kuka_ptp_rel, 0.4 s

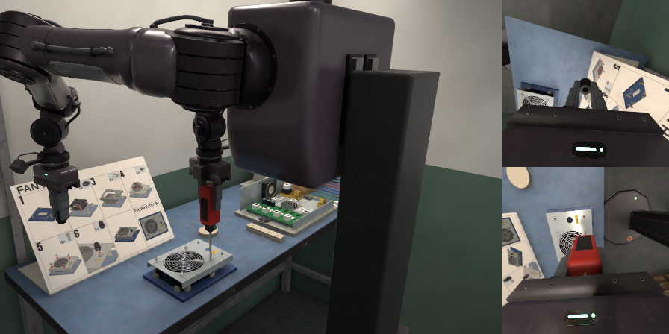R joints 101 23 -119 116 -64 -2 90, 371 -72 229, 1 -1 -100, -100 0 -1, 42. L joints 96 26 -121 66 -65 16 52, 593 222 226, 0 0 -100, 99 17 0, 18. Torso joints 897. Base. Camera -314 596 622, 61 -74 -29, -77 -64 3

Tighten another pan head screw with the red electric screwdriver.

R: PTP_REL {A1 -0.10, A2 0.05, A3 -0.08, A4 -0.04, A5 0.07, A6 -0.11, A7 -0.10}
R: GRIP(32.2)
L: GRIP(9.1)
